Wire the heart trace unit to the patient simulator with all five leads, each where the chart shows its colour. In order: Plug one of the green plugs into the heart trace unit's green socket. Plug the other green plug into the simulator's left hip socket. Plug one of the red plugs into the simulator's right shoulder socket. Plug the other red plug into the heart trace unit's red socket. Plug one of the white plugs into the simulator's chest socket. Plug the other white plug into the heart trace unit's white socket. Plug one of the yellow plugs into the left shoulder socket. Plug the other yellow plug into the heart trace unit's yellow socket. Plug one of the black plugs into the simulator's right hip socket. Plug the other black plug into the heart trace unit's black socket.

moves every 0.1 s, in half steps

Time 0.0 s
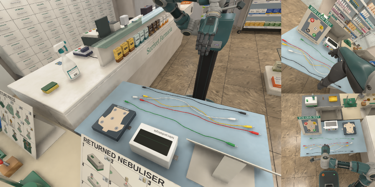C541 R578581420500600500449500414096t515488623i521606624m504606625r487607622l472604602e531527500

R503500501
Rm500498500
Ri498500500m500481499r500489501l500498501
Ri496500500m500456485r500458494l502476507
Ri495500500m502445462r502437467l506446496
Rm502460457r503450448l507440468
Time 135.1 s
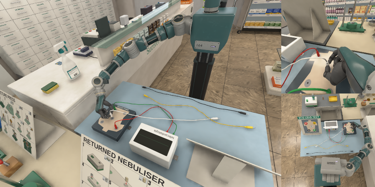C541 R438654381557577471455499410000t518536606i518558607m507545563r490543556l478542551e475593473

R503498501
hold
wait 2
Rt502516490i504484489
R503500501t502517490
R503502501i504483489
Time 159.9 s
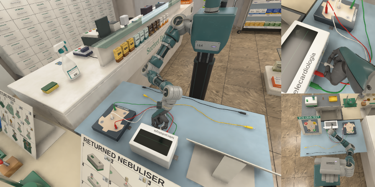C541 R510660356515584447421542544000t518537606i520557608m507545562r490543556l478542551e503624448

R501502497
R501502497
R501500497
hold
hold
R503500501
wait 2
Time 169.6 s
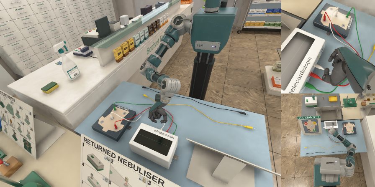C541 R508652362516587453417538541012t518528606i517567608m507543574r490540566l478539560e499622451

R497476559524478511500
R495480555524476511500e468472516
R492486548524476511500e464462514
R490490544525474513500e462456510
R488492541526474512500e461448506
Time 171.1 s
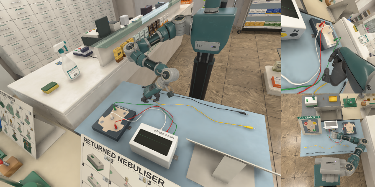C541 R499646397496598521401498490012t518528606i517567608m507543574r490540566l478539560e478589456

R490494537525476513500e491460501
R492496536526474512500e493462500
R493498538526474512500e493466500
R492498539524476511500e493464500
R491502541524476511500e494466499
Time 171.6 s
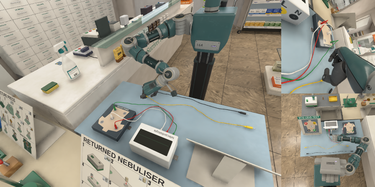C541 R495645408480590539406493467012t518528606i517567608m507543574r490540566l478539560e476580456

R492508543525476513500
R494516546525476513500
R495524548524476511500
R496528550525476510500e499500506
R496530550526474512500
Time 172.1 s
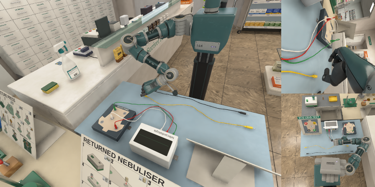C541 R492649420462577550416493446012t518528606i517567608m507543574r490540566l478539560e475578457

R498532549525474513500e502502496
R496536550524476511500
R494536549524476511500
R490540547520480509500
R488542541514484507500
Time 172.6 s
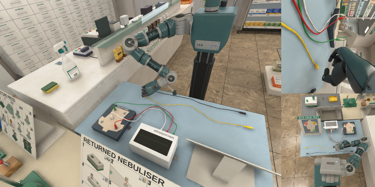C541 R490658432444562555430499429012t518528606i517567608m507543574r490540566l478539560e476580457

R490542525508492505500e502516499
R496536512
R501520502
R503506501
hold
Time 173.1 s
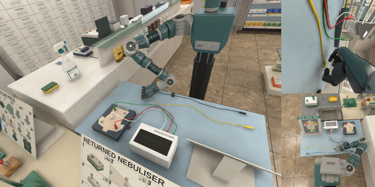C541 R488665436441559555432500426012t518528606i517567608m507543574r490540566l478539560e476584456

hold
R503502501i500499500
R501506502
R501508502
R501506502
R501504502
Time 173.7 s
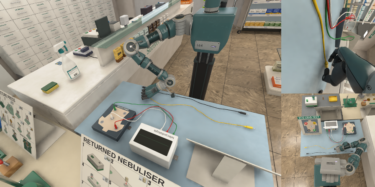C541 R488667436441559555432500426012t518528606i517566608m507543574r490540566l478539560e476585456

hold
R503502501
R502502499
hold
R502500499
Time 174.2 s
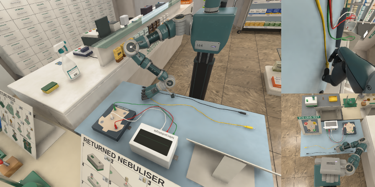C541 R487667436441559555432500426012t518528606i517566608m507543574r490540566l478539560e477585456

R503500501
R503502501
hold
R503502501
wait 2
R503502501
Rt500501501
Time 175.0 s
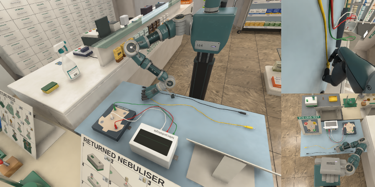C541 R488668436441559555432500426012t517528606i517566608m507543574r490540566l478539560e477586456

R503502501
R503498501
hold
Rt501500500
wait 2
Rt501499500
R503500501t501501500i500499500
Rt501504499i501496499m500500499r500500499l501500499
Rt501507497i501494497m500500497r500500497l501500497
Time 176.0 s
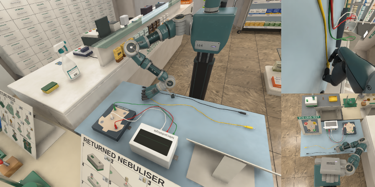C541 R488668436441559555432500426009t517530606i518565608m507543574r490540566l479539559e477586456

Rt501509496i501492496m500500497
Rt501507497i501493497m500500497r500500497l501500497
Ri501495499m500500497r500500497l501500498
Rt501505499m500500497r500500497l500500498
Rt500506498i501494498m500500497r500500497l500500498
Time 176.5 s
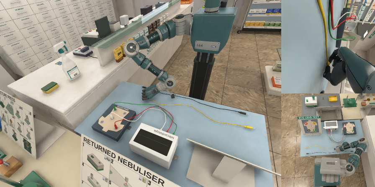C541 R488668435441559555432500426000t518536604i519559606m507543568r490540561l479539555e477586456

Rt500507498i501493498m500500497r500500497l500500498
Rm500500497l500501498
Rt501507497i501492497m500500497r500501498l500501498
Rt501508497m500501498
Rl500501499
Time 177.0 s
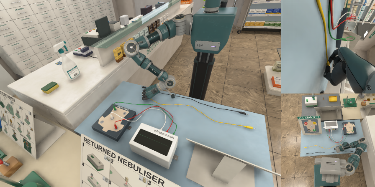C541 R488668435441559555432500426000t517536605i518559607m507544564r490541558l479540552e477586456

Rm500501499r499501499l500501499
hold
Rt501509495i502490494r500501499
R501498502t502513493i503487492r500502499
R501496502i503486492
R501490502t502514493l500501500
R503482501t502514492
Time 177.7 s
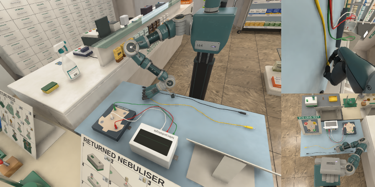C541 R488667436441559555432500426000t518536606i518559607m507545563r490543556l478542551e477585456

R503478501
R503478501
R501480502
R503478501
R502474499
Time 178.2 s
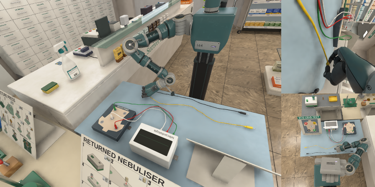C541 R488662436441559555432500426000t518537606i518559607m507545563r490543556l478542551e475582458

R500470496
R498470494
R498470494
R499480498
hold
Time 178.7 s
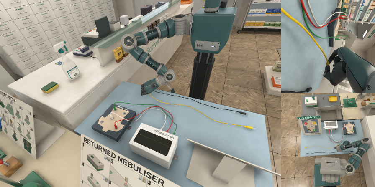C541 R487655435441559555432500426000t518537606i518559607m507545563r490543556l478542551e474578460

hold
hold
R498494494496500498500e498486504
R491486487494500494500
R479474475489500490500
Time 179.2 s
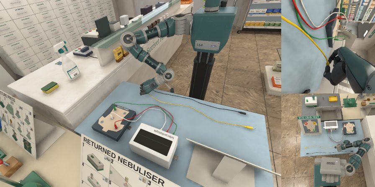C541 R485654433442562553432500426000t518537606i518559607m507545563r490543556l478542551e474576461

R472470468486500485500
R467466464482500483500
R467466464482500483500
R469466463482500483500
R470466465484500482500e495488563
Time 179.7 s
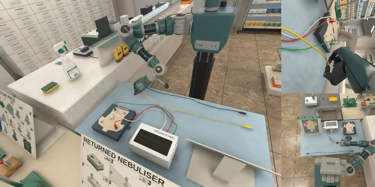C541 R477646423453577543432499427000t518537606i518559607m507545563r490543556l478542551e471567474

R470466465485500484500
R470466467483500485500
R470468467481502481500
R471472469480502480500
R471472469479500478500
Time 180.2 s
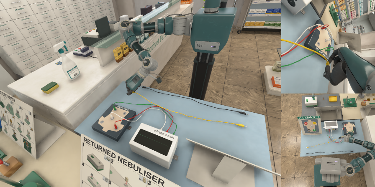C541 R469639414467589531431499427000t518537606i518559607m507545563r490543556l478542551e471565487

R471472469476500477500
R471472469476500477500
R471474469476500477500
R469474470476500477500
R469474470476502477500
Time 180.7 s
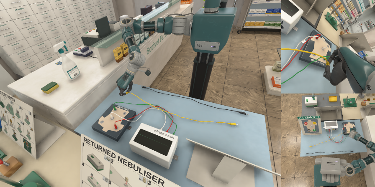C541 R462633405486598512431499428000t518537606i518559607m507545563r490543556l478542551e472564497

R471476469476502477500
R471478469476500477500
R471478469475500476500
R466480469476500477500e502494506
R462486470479500478500
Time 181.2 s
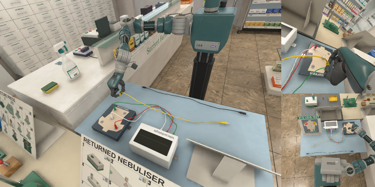C541 R454628396506599491430498428000t518537606i518559607m507545563r490543556l478542551e472564500

R460492471481500481500
R456498471481502481500
R454498473481502481500
R452498474481500481500
R452498474482500483500
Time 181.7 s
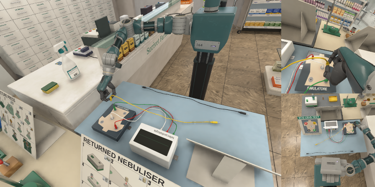C541 R442628389523594475430499429000t518537606i518559607m507545563r490543556l478542551e472565496

R451498472480502484500
R453500471482502483500
R452504474481502481500
R456508476482500483500
R463520476484500486500
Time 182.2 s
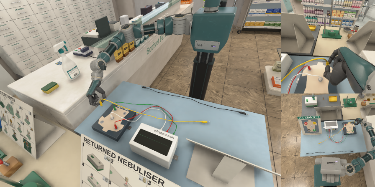C541 R429629381537585461429498430000t518537606i518559607m507545563r490543556l478542551e471570488

R472528475488500489500t501514493i503486491
R479540478490502492500
R482546483491502494500
R486552490494500494500e508542457
R490554492495500496500
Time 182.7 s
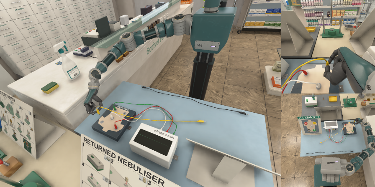C541 R424640376543579455429499430000t518537606i518559607m507545563r490543556l478542551e472580477

R497554495
R501552497
R504542500
R504530500
R504516500
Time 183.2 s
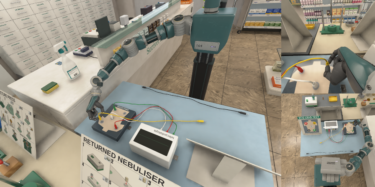C541 R423651375543578454429498430000t518537606i518559607m507545563r490543556l478542551e474588471

hold
hold
hold
R504496502
Rt501515491i504485490
R502500503501500497500t501516490i504484489
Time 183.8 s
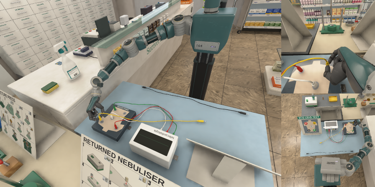C541 R423652375542578454429498430000t518537606i518559607m507545563r490543556l478542551e474589471

R502504503500500493500t501517489i504483488
R503506505499500491500
R503504505497500492500e510522482
hold
R505500504501500497500
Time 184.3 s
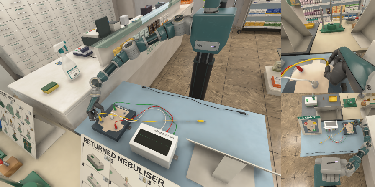C541 R423653376547575454429502430000t518537606i518559607m507545563r490543556l478542551e475592469

R506498501
hold
hold
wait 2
R505494504
hold
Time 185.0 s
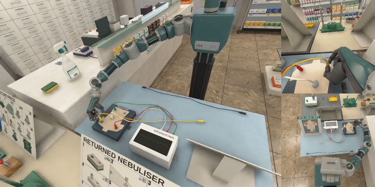C541 R423653376547575454429502430000t518537606i518559607m507545563r490543556l478542551e475592468

hold
hold
R504498500
R504498500
R506500498
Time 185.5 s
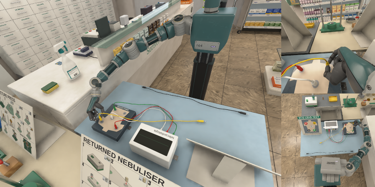C541 R423653376547575454429502430000t518537606i518559607m507545563r490543556l478542551e475592468

R506500498
hold
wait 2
R504498502
R504500502
R504502502
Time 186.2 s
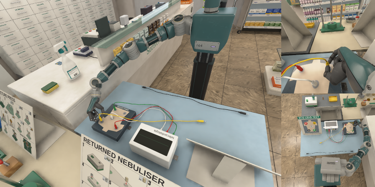C541 R423654376547575454429502430000t518537606i518559607m507545563r490543556l478542551e476592468

R504502502
R504502502
R506502501
R506502501
R506502501
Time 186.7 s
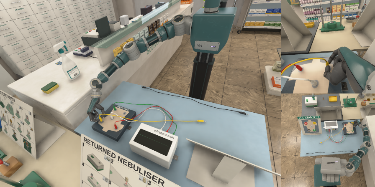C541 R423655376547575454429502430000t518537606i518559607m507545563r490543556l478542551e476593467

hold
R507502503
R504504502
R504504502
R506504501
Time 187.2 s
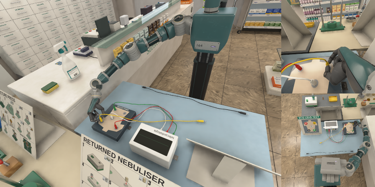C541 R423656376547575454429502430000t518537606i518558607m507545563r490543556l478542551e476594467

R506504501
R506504501
hold
R506504501
hold
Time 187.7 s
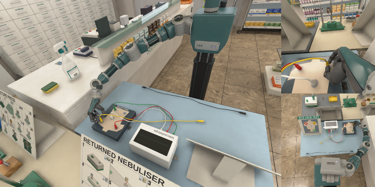C541 R423656376547575454429502430000t518537606i518558607m507545563r490543556l478542551e477594466

R506506501
hold
R504506502
R504508502
hold
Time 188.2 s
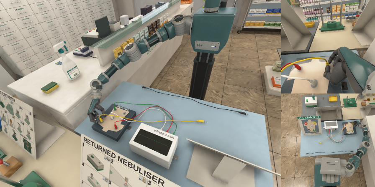C541 R423657376547575454428502430000t518537606i518558607m507545563r490543556l478542551e477595465

R506508501
R506510501
hold
R507512503
hold
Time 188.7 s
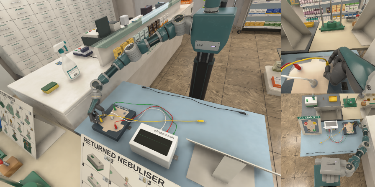C541 R423657376547575454429502430000t518536606i518558607m507545563r490543556l478542551e477595464

R506512501
R506510501
hold
R507510503t501518489i503483490
hold
hold
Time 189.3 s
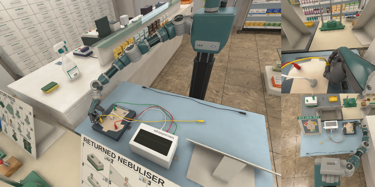C541 R423658376547575454428502430000t519536606i520558607m507545563r490543556l478542551e478596464

hold
R506506501
R506504501
R506500501
R507496503
R507494503
R507492500
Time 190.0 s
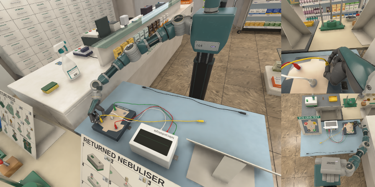C541 R423658376547575454429502430000t518536606i520558607m507545563r490543556l478542551e477595465

R507492500
hold
hold
hold
hold
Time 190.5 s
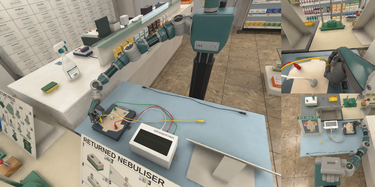C541 R423658376547575454429502430000t517537606i520558608m507545563r490543556l478542551e477595466

Rt502510495i501491495
Rt501500500i500499500
Rt500499500i500501500
Rt500498500i500502500
Rt500497500i500503500
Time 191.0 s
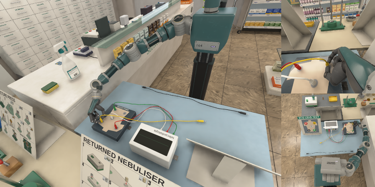C541 R423657376547575454429502430002t517535607i520560608m507545563r490543556l478542551e477595466

Rt500496501i500503500
Rt500494500i499505500m500499504r500498503l501498502
Ri498504500m500498507r500497504l500499503
Rm500498507r500498506l501498505
Rt501499500m500500506r500500504l500499504
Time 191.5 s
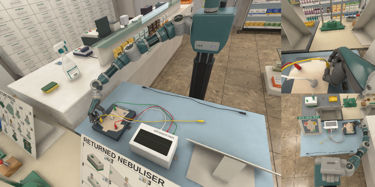C541 R423657376547575454429502430010t517529606i518565608m507542570r490540561l479540555e477595465

Rm500501504r500500503
Ri500500499m500501503r500500502l500500502
R505496504r500500502
R502492506r500500502l500500502
R498488508r500500502
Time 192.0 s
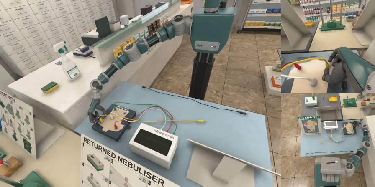C541 R423657376547575454429502430011t518529607i518565607m507544574r490540565l478540558e477595466

R495482510l501499501
R493480512
R493478512
R495480510
R497484509
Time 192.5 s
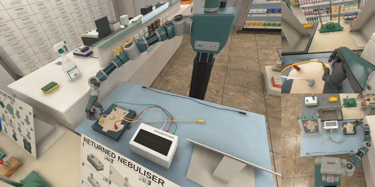C541 R420653379547575454429502430011t518529607i518565607m507544574r490540566l479539559e476593467

R500490507
hold
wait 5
R507498503
hold
hold
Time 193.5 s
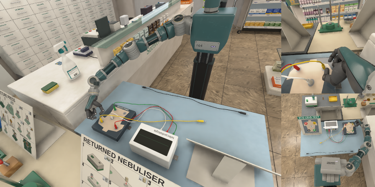C541 R420652379547575454429502430011t518529607i518565607m507544574r490540566l479539559e476592468

hold
R506480506
R508462509
R512438516499498503500
R522428519499496503500
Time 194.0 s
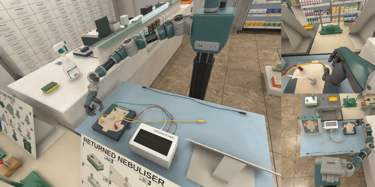C541 R421644381547576454429501429011t518529607i518565607m507544574r490540566l479539559e474589474

R536426520501494502500
R552438519502492503500
R567452516502490503500
R577460517502490503500
R585470514502488503500
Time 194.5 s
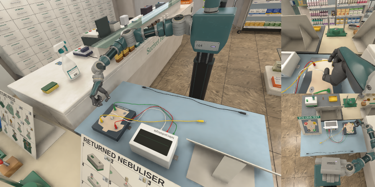C541 R436631386548578459434501425011t518529607i518565607m507544574r490540566l479539559e472579491

R589474509500488504500
R592484503502488503500
R595492496502488503500
R597500492502488503500
R597504492502488503500
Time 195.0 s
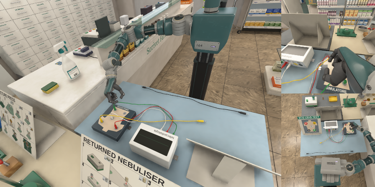C541 R459629386549580465442500418011t518529607i518565607m507544574r490540566l479539559e473575500

R597504492500488504500
R597504492500488504500
R594506492502488503500e498494494
R594506492502488503500
R595508489502488503500
